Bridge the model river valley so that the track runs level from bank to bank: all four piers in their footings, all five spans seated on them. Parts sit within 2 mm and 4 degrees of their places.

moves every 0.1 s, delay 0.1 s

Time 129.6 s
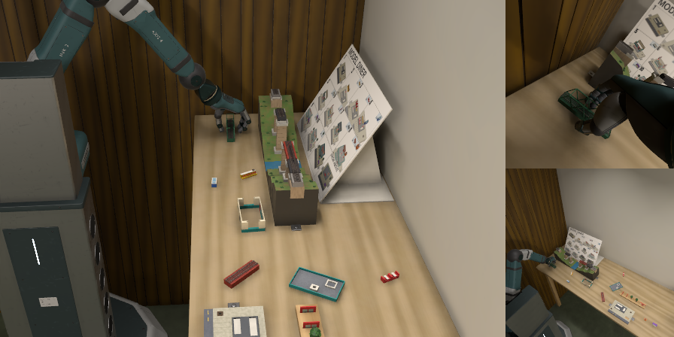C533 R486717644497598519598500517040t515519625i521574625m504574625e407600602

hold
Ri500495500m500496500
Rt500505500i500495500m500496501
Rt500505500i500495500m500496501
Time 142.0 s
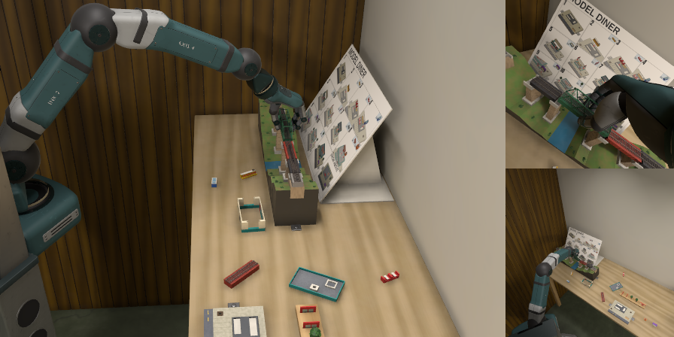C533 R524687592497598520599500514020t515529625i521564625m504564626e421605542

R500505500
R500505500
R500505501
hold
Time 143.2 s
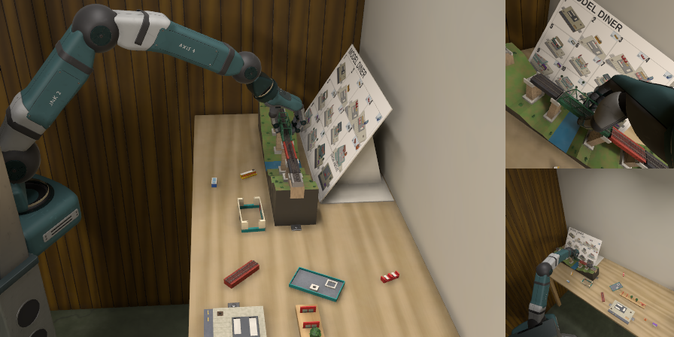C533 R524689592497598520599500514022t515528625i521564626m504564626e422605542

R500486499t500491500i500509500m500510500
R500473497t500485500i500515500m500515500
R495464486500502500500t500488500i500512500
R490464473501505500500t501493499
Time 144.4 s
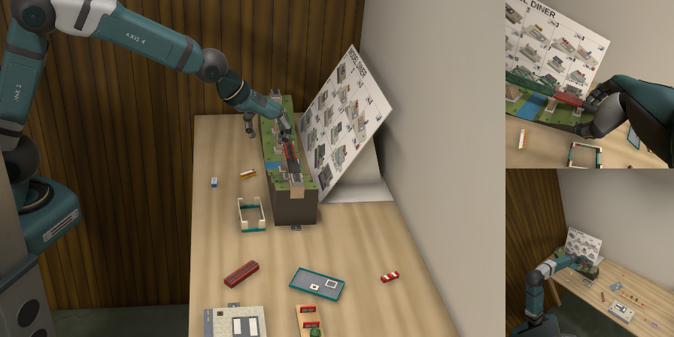C533 R510673552506596526599499484053t515513624i521580625m503581626e399590526

R481500446502513500500
R481499445502514499500
R481500445502514499500
R481500445502514500500
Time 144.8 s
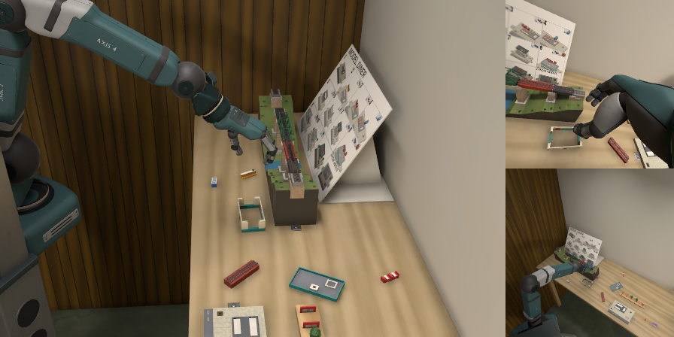C533 R502673530513595528593498464053t515513624i521580625m503581626e389587522

R481500445502515499500
R481501444502515499500
R482502444502515499500
R483503445502516499500
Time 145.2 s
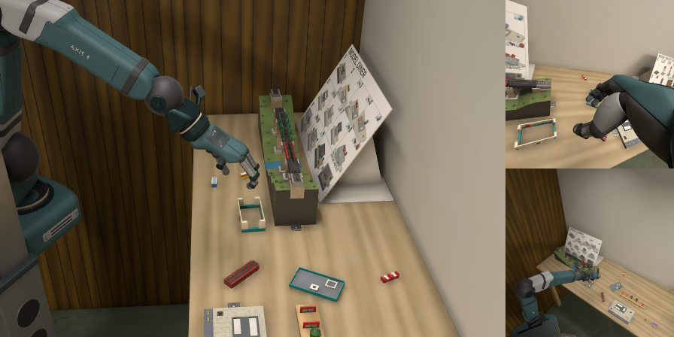C533 R494673507520594528583499444053t515513624i521580625m503581626e381586520

R482505445501516499500
R482510446501515499500
R488522451501513498500
R495536461501511498500
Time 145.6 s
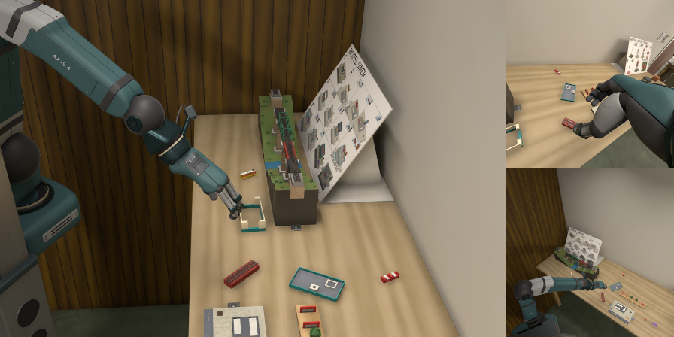C533 R488677486529592525568499427053t515513624i521580625m503581626e379586519

R503545475501506499500
R509550489
R513550500500499500500
R515545506500497499500
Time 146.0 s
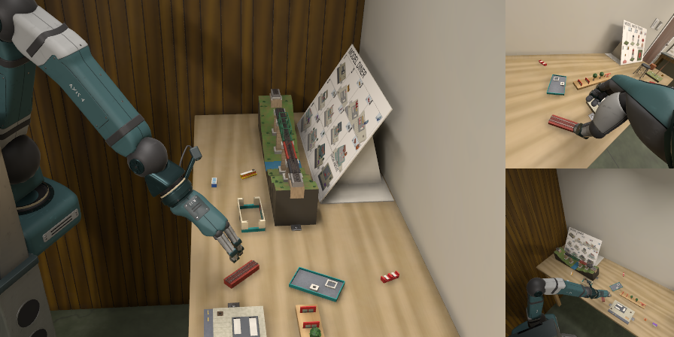C533 R491696478531592525563500422053t515513624i521580625m503581626e392589512

R512535507
R508524506500498500500
R504513503
hold
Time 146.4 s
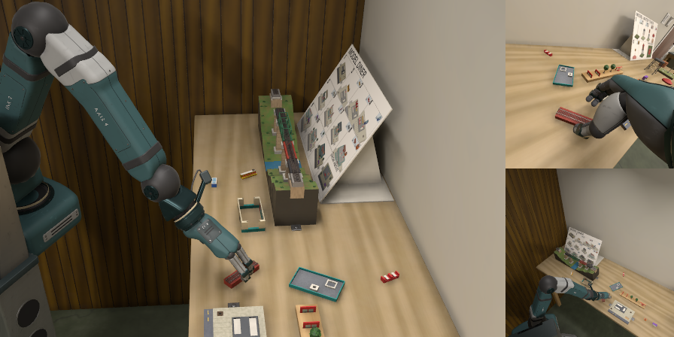C533 R495710481530592526565500424053t515513624i521580625m503581626e406594507

hold
hold
Ri500501500m501499499
Rt500494501i499507501m501487494
Rt500485501i497516501m501471479
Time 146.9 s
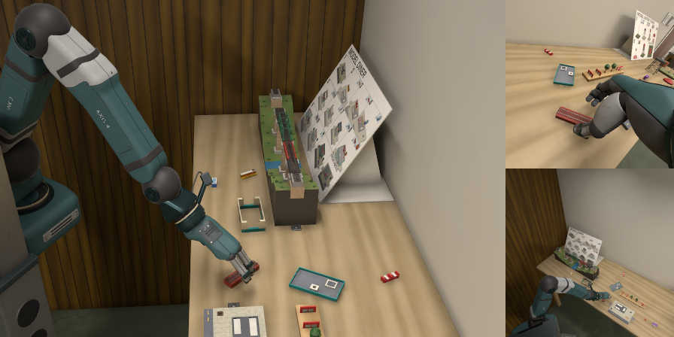C533 R495710481531592526565500424053t515513624i521581626m504580625e407594507

Rt500479500i495520499m502466460
Rt500481498i495517497m502477458
Rm501491474
Rm500498490
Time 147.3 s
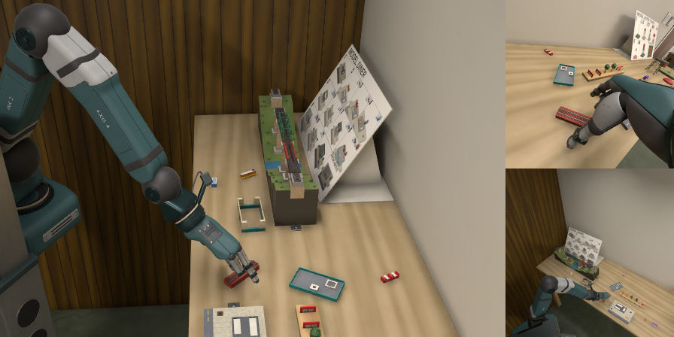C533 R495710481531592526565500424068t515491624i516603625m506544582e407594507

Rm500500495
hold
R501505502t500511501i500484501
R503515507501500499500
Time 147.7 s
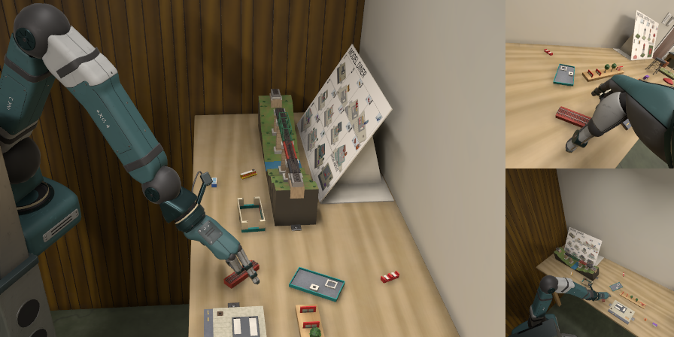C533 R495710481531592526565499424071t515488623i515605624m506544575e407594507

R504519508t500515501i500486501
R504517506500499500500t500512500i500487500
R503511504500499500500t500512500i500487500
Rt500513500i500489500
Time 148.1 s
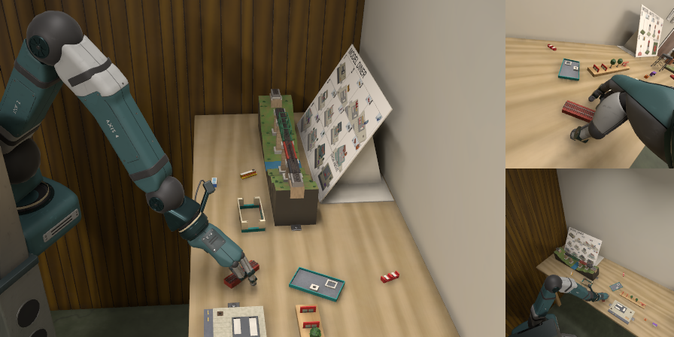C533 R497717484531591527566500425043t515505625i515583625m506544574e413597506

Rt500512500i500495500
Rt499500500i500499500
Rt499502500i500494500m500500499
Rt500505499i501490499m500500497
